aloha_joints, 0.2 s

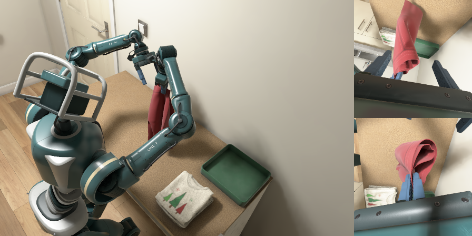R joints 119 15 -82 72 -69 103 -50, 480 -28 380, 12 13 -98, 92 36 16, 4. L joints 113 34 -87 72 -45 85 136, 510 87 367, -5 -64 -77, 100 -1 -6, 90. Torso joints 337. Base. Camera -205 -701 1097, 56 48 -67, 70 -71 9
[1.972, 0.595, -1.522, 1.252, -0.785, 1.489, 2.372, 0.82, 2.078, 0.266, -1.429, 1.249, -1.213, 1.794, -0.866, 0.04, 0.337, 0.000, 0.000, 0.000]

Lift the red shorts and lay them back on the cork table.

[1.959, 0.582, -1.515, 1.227, -0.757, 1.499, 2.379, 0.82, 2.084, 0.280, -1.435, 1.276, -1.209, 1.777, -0.748, 0.00, 0.337, 0.000, 0.000, 0.000]
